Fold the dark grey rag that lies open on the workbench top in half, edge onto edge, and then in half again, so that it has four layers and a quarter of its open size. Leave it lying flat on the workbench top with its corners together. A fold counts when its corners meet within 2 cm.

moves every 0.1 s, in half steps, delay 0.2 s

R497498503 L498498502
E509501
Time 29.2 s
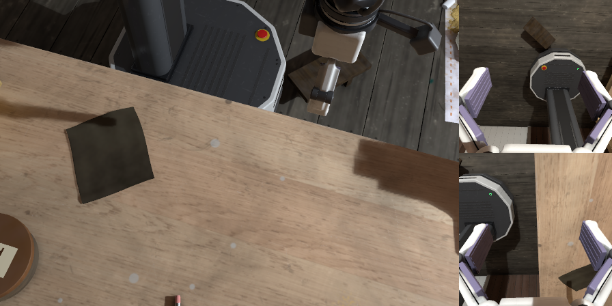C565 R532640344500600500470500404096e458561336 L653618497500600500470500405096e581538519

E533503
L496500503 E567505
E600508
E623509
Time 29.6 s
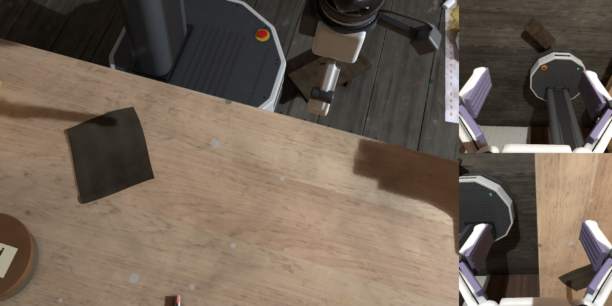C565 R532640345500600500470500404096e458561336 L653618497500600500470500405096e581538519

E632510
E625510
E603508
E568506
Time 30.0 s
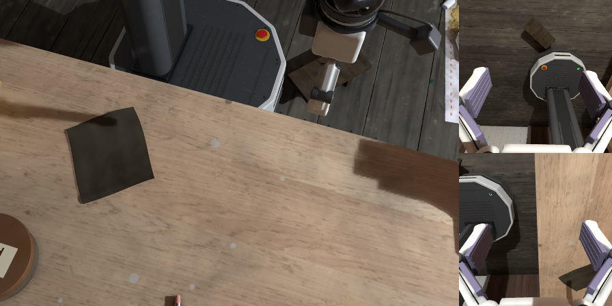C565 R532640345500600500470500404096e458561336 L653618497500600500470500405096e581538519

hold
hold
hold
hold
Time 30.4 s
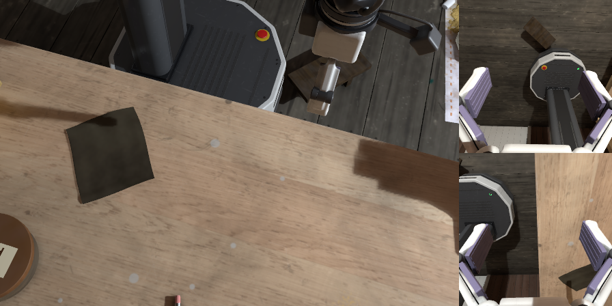C565 R532640345500600500470500404096e458561336 L653618497500600500470500405096e581538519

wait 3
L497496503
L497494503
Re510486500 L497488503e504496498
Re511480499 L497482503e507488498
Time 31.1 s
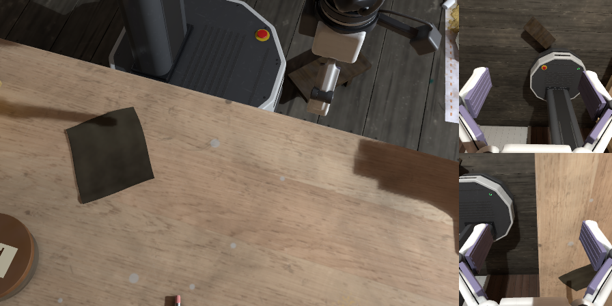C565 R532640345500600500470500404096e458561336 L653618497500600500470500405096e581538519

R496500502e514474498 L499476504e507482498
Re515474497 L497472503e507480498
Re517470498 L499468502e504476498
Re520464498 L499464502e504472498
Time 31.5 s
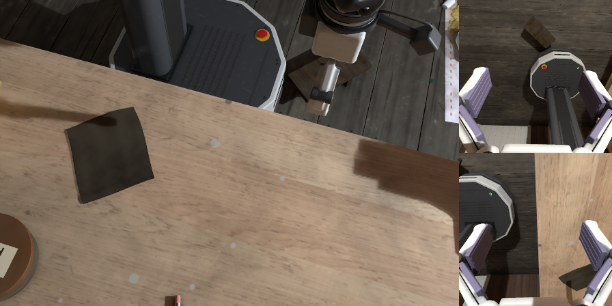C565 R532640344500600500470500405096e458559336 L653615497500600500470500405096e581535519

Re524458499 L497460503e504468498
Re527454498 L497456503e504464498
Re530450498 L497454503e504462498
Re533448501 L497452503e504460498
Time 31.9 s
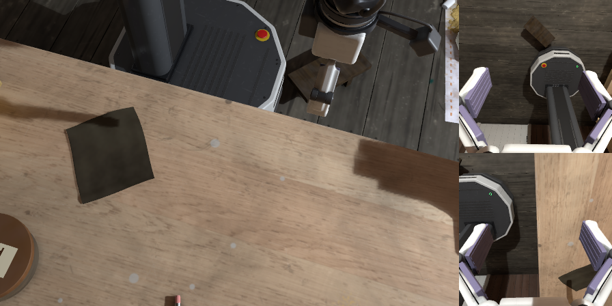C565 R532641344500600500470500404096e461553335 L653608496500600500470500405096e581528519

Re536446500 L497452503e504460498
Re540446501 L497450503e504460498
Re542446503 L499450504e504460498
R497496503e544448502 L499452504e506462499
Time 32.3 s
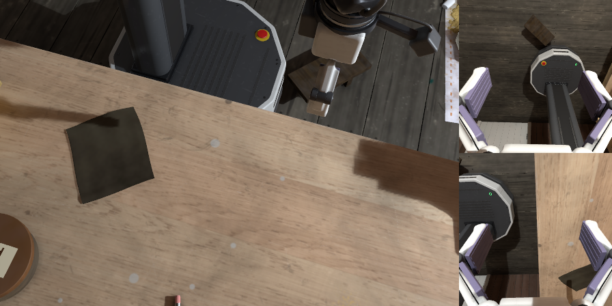C565 R532641344500600500470500404096e466544334 L653598497500600500470500405096e581519519

Re546448503 L497454503e506462499
Re546452503 L497456503e505464497
Re545456505 L497460503e505468497
Re542462505 L497462503e505472497
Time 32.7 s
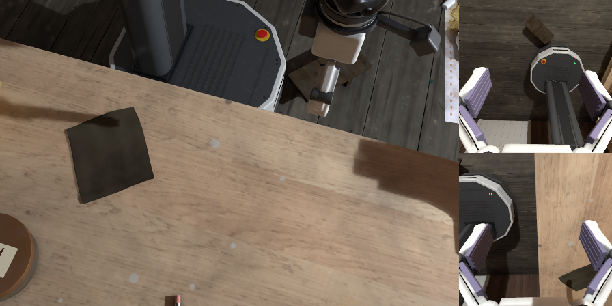C565 R532641344500600500470500404096e473534334 L653589497500600500470500405096e581510519

Re537468504 L497468503e505476497
Re533472503 L497470503e504480498
R497494503e529478505 L497476503e505486497
Re525482504 L497482503e505492497
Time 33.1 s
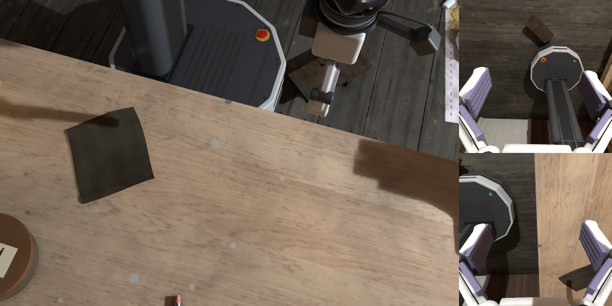C565 R532641344500600500470500404096e480527335 L653581497500600500470500405096e581502519

L497486503e507496498
hold
hold
hold
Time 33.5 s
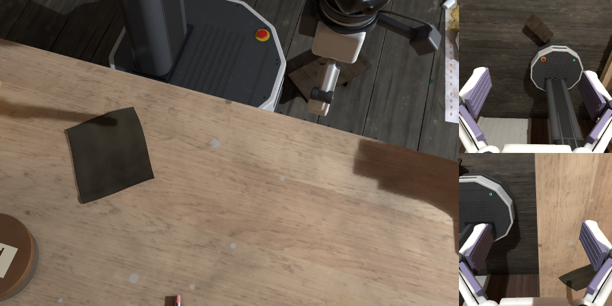C565 R532641345500600500470500404096e484524335 L653578497500600500470500405096e581498519

R484500495501500506497
R469504488503500512493
R455506482505500517500
R449506480507500521495
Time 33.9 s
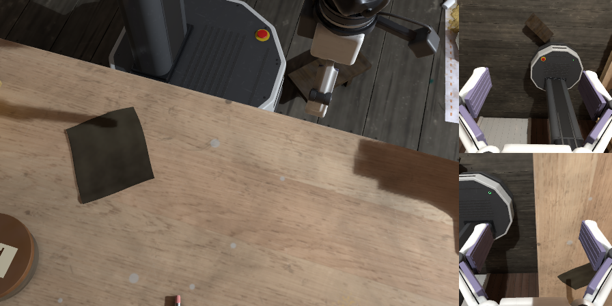C565 R531641344498600501470500404090e484524335 L653578497500600500470500405096e581498519

R442508477507500523500
R436508472507500526495
R431508471506500528500
R430508469507500529495
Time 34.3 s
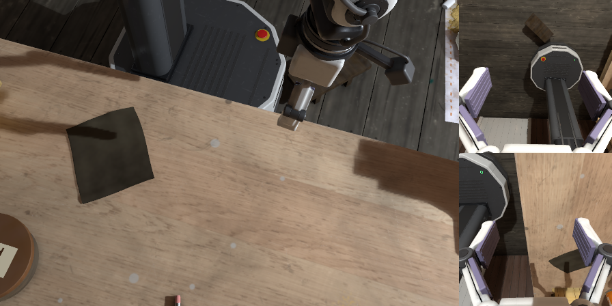C565 R521643339484599506470501404081e479528333 L653578496500600500470500405096e581498519

R427508470506500531500
R425508468508500532494
R423508469507500533500
R422508466508498532495
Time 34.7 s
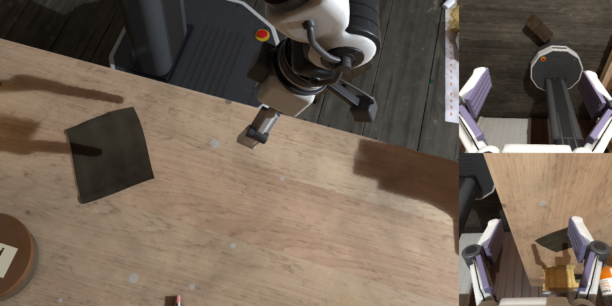C565 R507645333466593511470501405070e475533332 L653578497500600500470500405096e581498519

R425508466506498531500
R428506468506500531496
R433506472506500531500
R434508473506500528496
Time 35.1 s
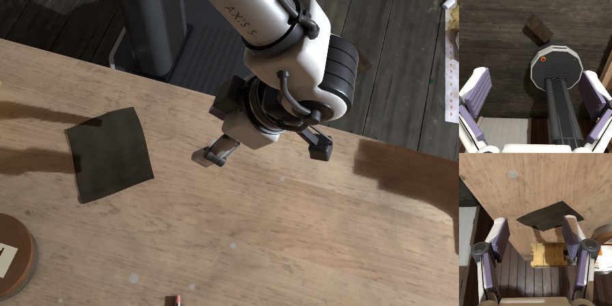C565 R494648327450585516470501404061e476538331 L653578497500600500470500405096e581498519

R439506474506498525500
R442504477504498524497
R449502480504498521500
R458502485503498518500
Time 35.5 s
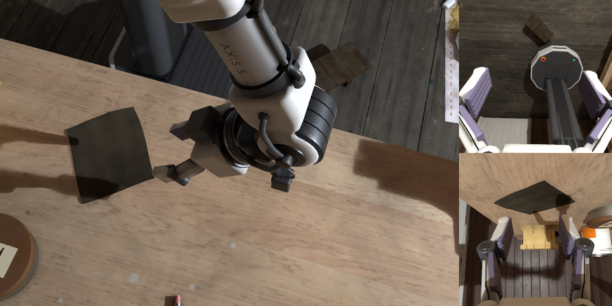C565 R480650321434572521470501405051e481542331 L653578497500600500470500405096e581498519

R476500491
R490498497501500506500
hold
hold
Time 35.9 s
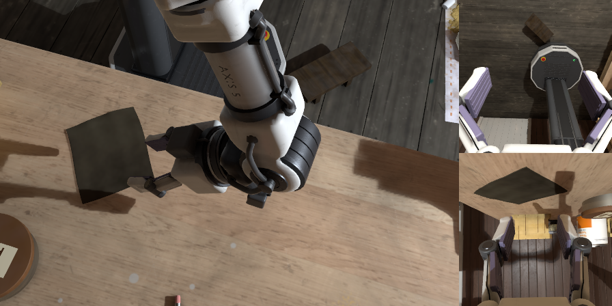C565 R473651318427565523470500404050e485546331 L653578496500600500470500405096e581498519

hold
hold
R497496503
R496494505
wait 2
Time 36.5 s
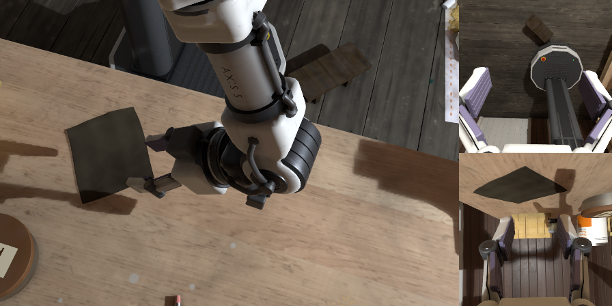C565 R473651318427564523470500405050e486546331 L653578497500600500470500405096e581498519

hold
R491500505498508499500
R485502509498518499500
R478504511498526499500
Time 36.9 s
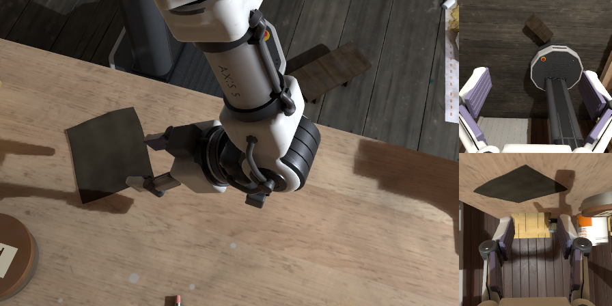C565 R473650318427564523470500405050e485546331 L653578497500600500470500405096e581498519

R476506511500530500500
R474510513498532499500
R476510511498536499500
R474510513498538499500
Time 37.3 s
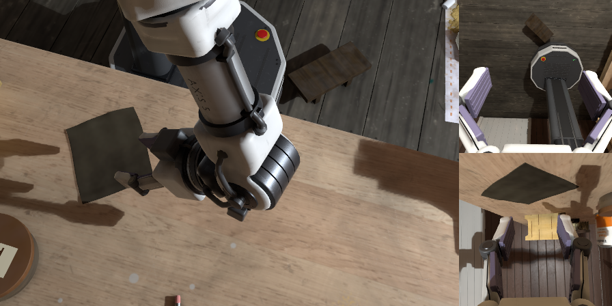C565 R469652319432565535453500411050e481547330 L653578497500600500470500405096e581498519

R472510513498540499500
R472510513498540499500
R472508513498540499500
R472508513498540499500
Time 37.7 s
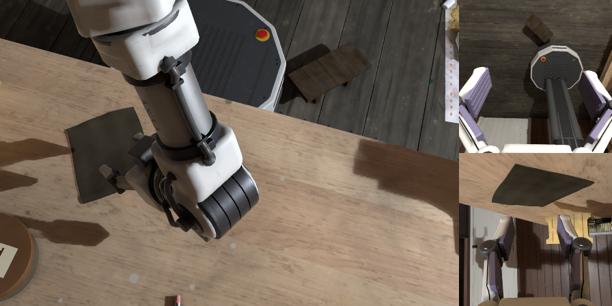C565 R465655321443566549435499424050e475551330 L653578497500600500470500405096e581498520

R474508513498538499497
R476508511498536499497
R477506510498532499500
R480506509498528499500
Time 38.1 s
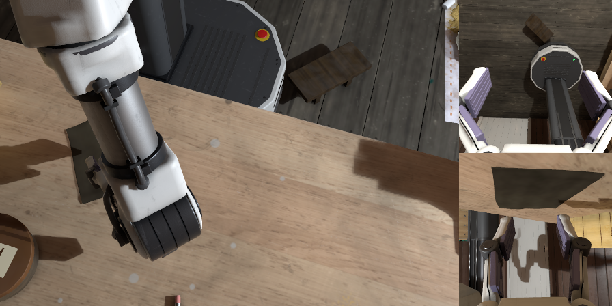C565 R460657323460566563415499447047e468554330 L653578497500600500470500405096e581498520

R483504509498522499500
R489500507500514500500
hold
hold
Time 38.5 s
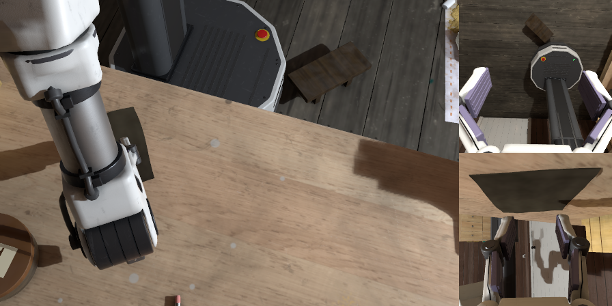C565 R456659324472567569407500462047e463556330 L653578497500600500470500405096e582498520

hold
hold
hold
hold
R498496506
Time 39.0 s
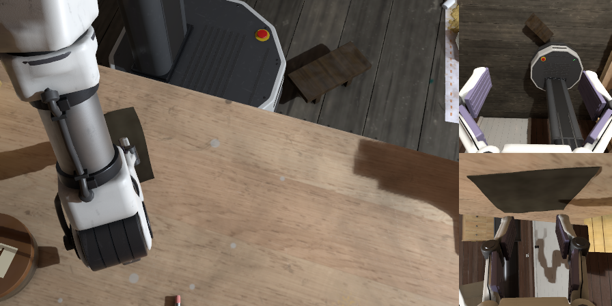C565 R456659325473567570406499465047e463557330 L653578497500600500470500405096e582498519

hold
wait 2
R498496506
R495500509
R496502512
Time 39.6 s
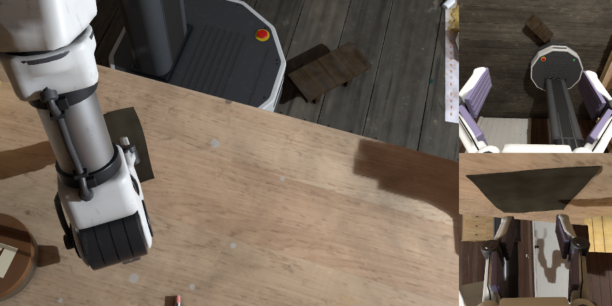C565 R456659325473567569406499465047e463557330 L653578497500600500470500405096e582498519

R497502513
R497502513498498499500
R494504513
R494504513
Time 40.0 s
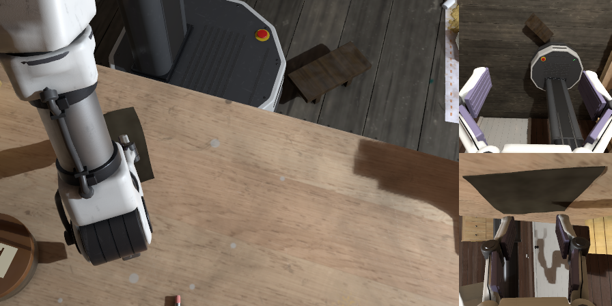C565 R456660326473567569407499464047e463557330 L653578497500600500470500405096e582498519

R496504512
R496504512
R496506512
R496504512501500498500
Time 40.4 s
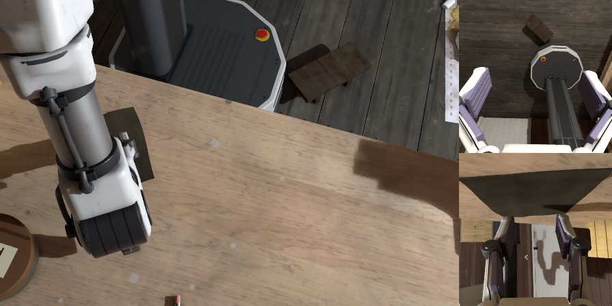C565 R455662328473567569407500464047e462557330 L653578497500600500470500405096e582498519

R496504512
R496504512
R497504510
R499502504
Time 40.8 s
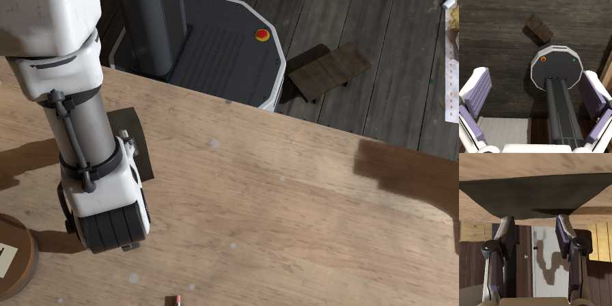C565 R454663330473567569407500464047e464558330 L653578497500600500470500405096e582498519

hold
R499500502
hold
R497500503
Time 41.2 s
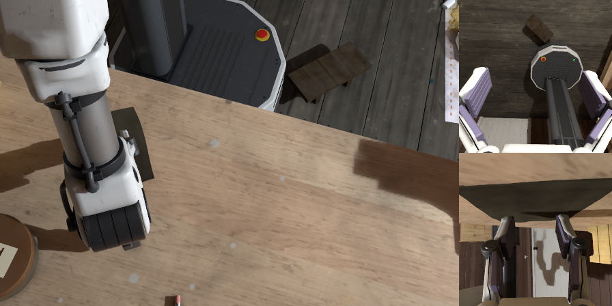C565 R454665330473567569407501464047e465558330 L653578497500600500470500405096e582498519

R499500504
R499500504
R500500503
R500500503
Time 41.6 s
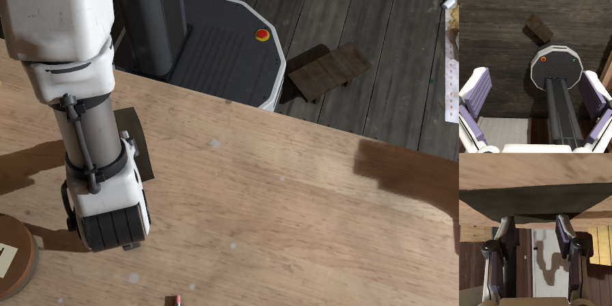C565 R454665331473567569407501464047e467559330 L653578497500600500470500405096e581498519

R499500502
R499500502
R497502503
R497496503
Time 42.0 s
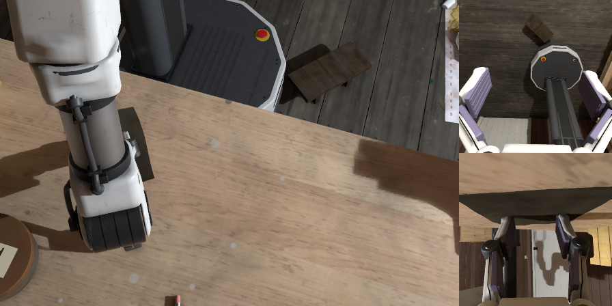C565 R454666330473567569407500464047e468560330 L653578497500600500470500405096e582498519

hold
hold
hold
hold
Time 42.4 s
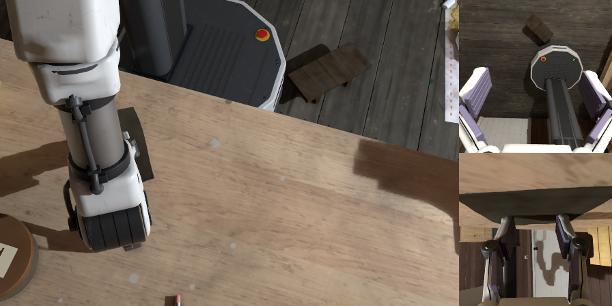C565 R454666330473567569407500464047e468560330 L653578496500600500470500405096e581498519

hold
R500498503
hold
R500500503
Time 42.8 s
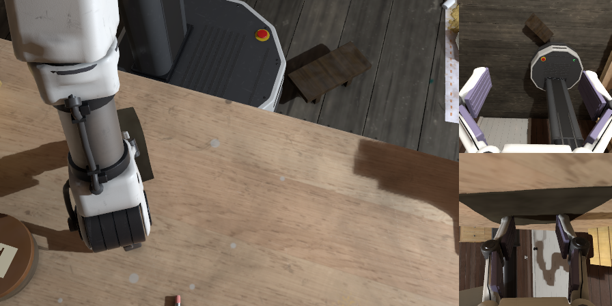C565 R454666330473567569407500464047e468560330 L653578497500600500470500405096e582498519

hold
hold
hold
hold
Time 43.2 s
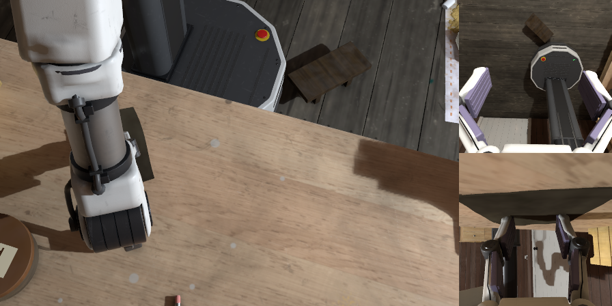C565 R455666330473567569407500464047e469560330 L653578497500600500470500405096e582498519

hold
R500500503498500499497
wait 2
R499500504500500500497
hold
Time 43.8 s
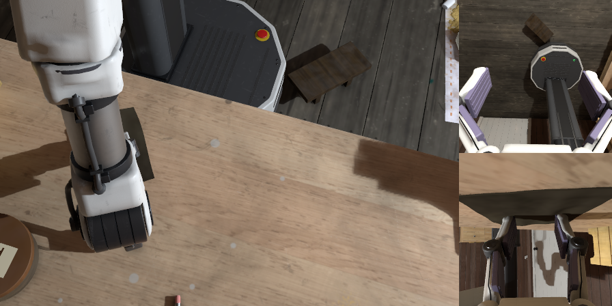C565 R455666330473567569407500464044e469560330 L653578497500600500470500405096e582498519

hold
R497500503498500499497
hold
R497500503498500499497
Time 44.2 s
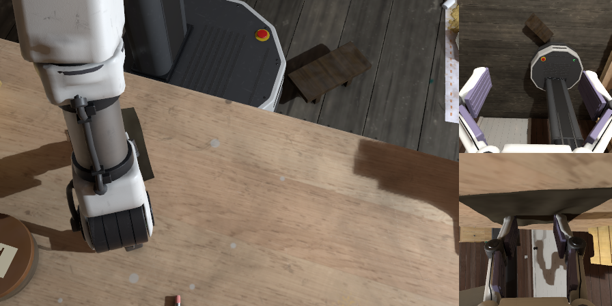C565 R455666330473567569407500464040e469560330 L653578497500600500470500405096e582498519

hold
hold
hold
R499500504500500500495
hold
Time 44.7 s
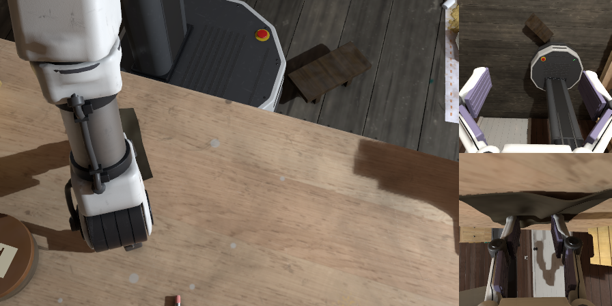C565 R455666330473567569407500464036e468560330 L653578497500600500470500405096e581498519

R500502503498500499496
hold
R499500504498500499496
hold
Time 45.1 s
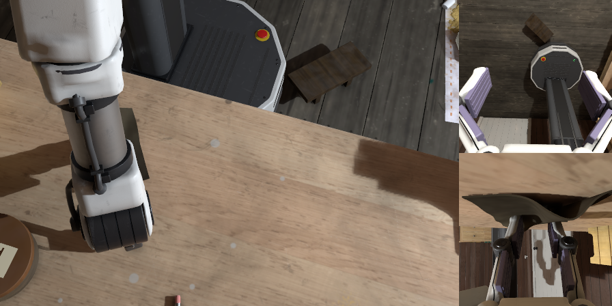C565 R455666330473567569407500464028e469560330 L653578497500600500470500405096e581498519

R497500503500500500496
hold
hold
hold
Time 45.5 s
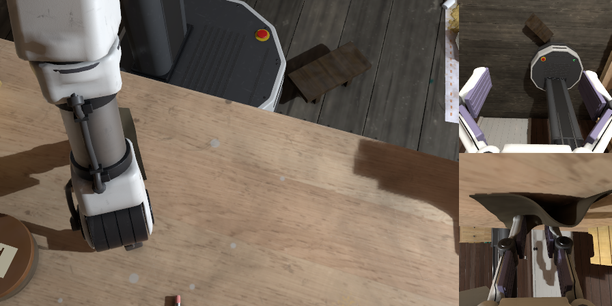C565 R455666330473567569407500464020e468560330 L653578497500600500470500405096e582498519

R497500503498500499496
hold
R500500503
hold
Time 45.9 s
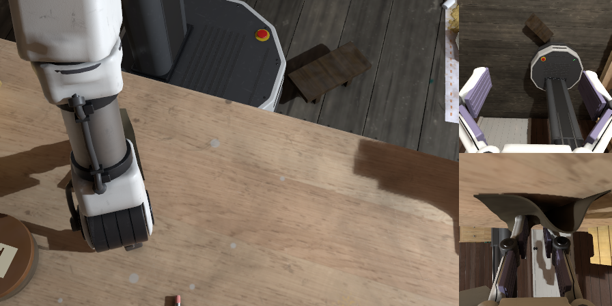C565 R455666330473567569407500464016e468560330 L653578497500600500470500405096e581498519

hold
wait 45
R497500503500500500495
hold
hold
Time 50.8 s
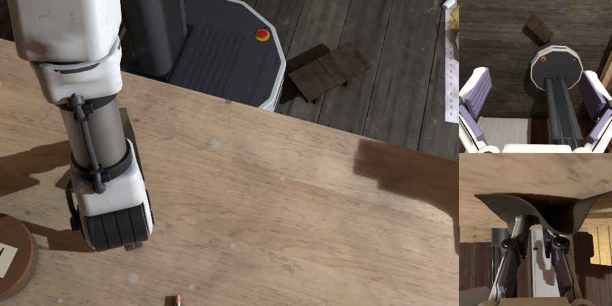C565 R455666330473567569407500463016e468560330 L653578497500600500470500405096e582498519

R500500503
R500500503498500499497
hold
R497500503498500499497
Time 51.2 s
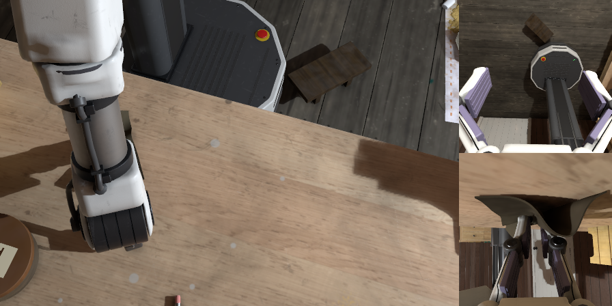C565 R455666330473567569407500463011e469560330 L653578497500600500470500405096e581498519

hold
hold
hold
hold
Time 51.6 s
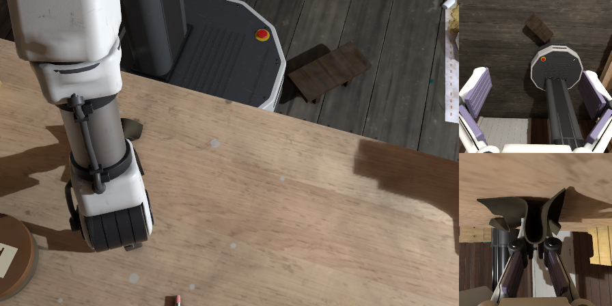C565 R455666330473567569407500463003e468560330 L653578497500600500470500405096e581498519

R500500503500500500490
hold
hold
hold
hold
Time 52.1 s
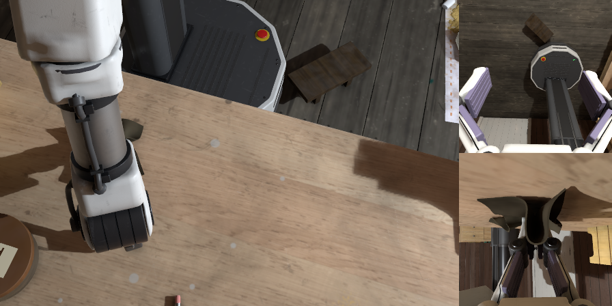C565 R455666330472567569407500463002e469560330 L653578497500600500470500405096e582498519

R499500504
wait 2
R507490495498502499500
R511478486
R515468481
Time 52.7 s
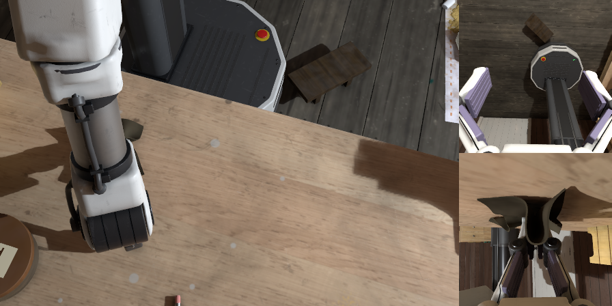C565 R455665330472567569407500463002e469560330 L653578497500600500470500405096e582498519

R514464483
R514464486
R516466487501500498500
R527464486
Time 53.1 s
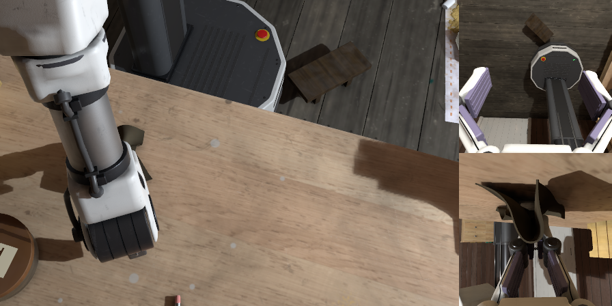C565 R457662327473567569407500464002e464557330 L653578496500600500470500405096e581498519

R540462486
R548462485
R551462484
R551464484
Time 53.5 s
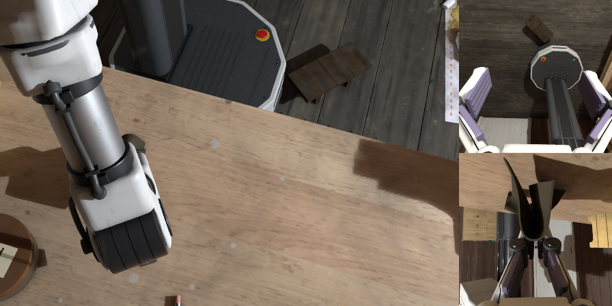C565 R463655323474568569407501464002e462554330 L653578497500600500470500405096e582498520

R548466485
R550474489
R554484497
R558490501
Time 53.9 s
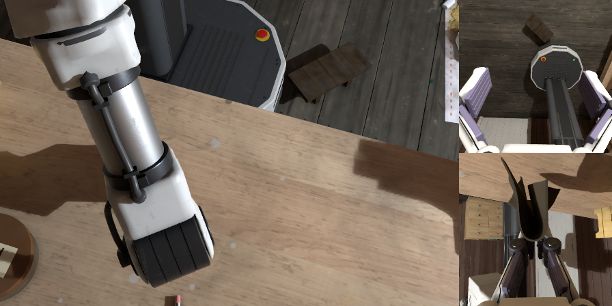C565 R473648318474567569407501464002e469552330 L653578497500600500470500405096e581498519

R560494502
R560494499
R557494499
R558494498
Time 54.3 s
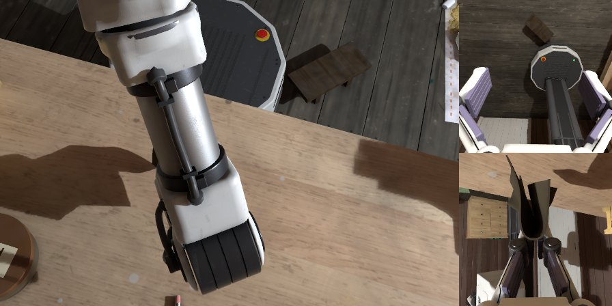C565 R485646317474567569407501464002e481552330 L653578497500600500470500405096e581498519

R555496498
R536496500
hold
hold
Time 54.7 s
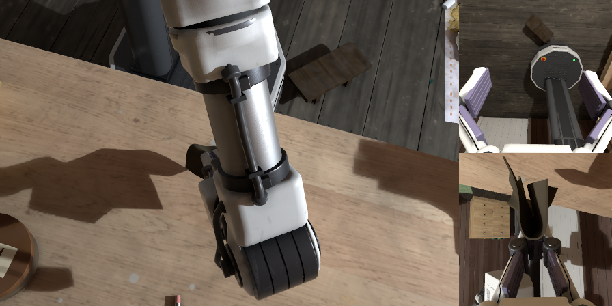C565 R497646316474567569407501464002e492554332 L653578497500600500470500405096e581498519

hold
hold
hold
hold
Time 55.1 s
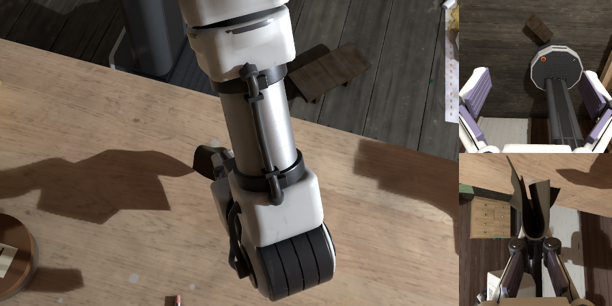C565 R499646315474567569407501464002e493555332 L653578497500600500470500405096e581498520

R499498504
hold
hold
hold
